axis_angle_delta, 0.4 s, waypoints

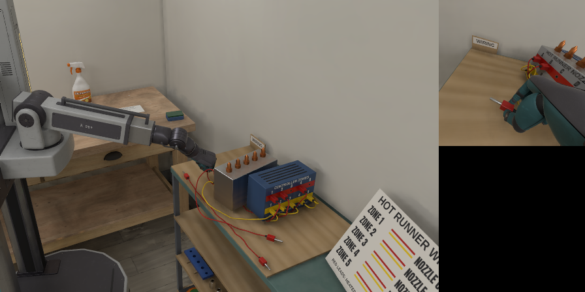R 695 -13 904, 3 30 -95, 100 -9 0, 0, tips 16 37 121, 16 63 122, 7 32 70, -8 29 64, -17 31 57. Base. Camera 516 -1582 1884, 13 87 -48, 99 -14 1

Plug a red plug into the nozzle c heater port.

position: 0.4 -0.7 0.9; rotation: 0.00 -0.01 -1.00 15.7; gripper: 0.0; thumb: 0.3 2.8 -1.5; index: 0.5 -3.0 -1.2; middle: 0.0 0.0 0.0; ring: 0.0 0.0 -0.1; little: 0.0 0.0 0.2
base: 0.0 0.0 0.0
